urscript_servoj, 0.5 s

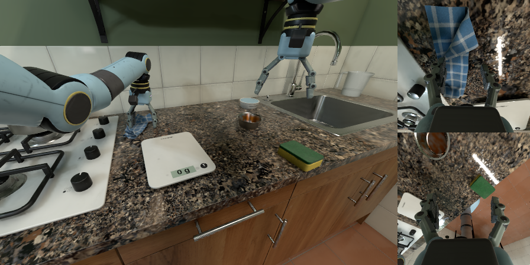R joints 87 -22 11 -2 -97 22, 642 5 170, 0 0 -100, 0 -100 0, 104. L joints 52 22 49 9 -102 10, 587 474 10, -3 7 -100, 43 -90 -8, 74. Torso joints 494. Head 24 29. Camera 155 37 289, 80 36 -48, 41 -91 0
servoj([1.5196, -0.3824, 0.1842, -0.0275, -1.6856, 0.3797]) # right
rq_move(0) # right
servoj([0.9013, 0.3860, 0.8512, 0.1646, -1.7756, 0.1748]) # left
rq_move(74) # left
set_torso([0.494])
set_head([0.4223, 0.5006])

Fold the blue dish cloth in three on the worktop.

servoj([0.9547, 0.3758, 0.9495, 0.1845, -1.8936, 0.2035]) # left
rq_move(73) # left
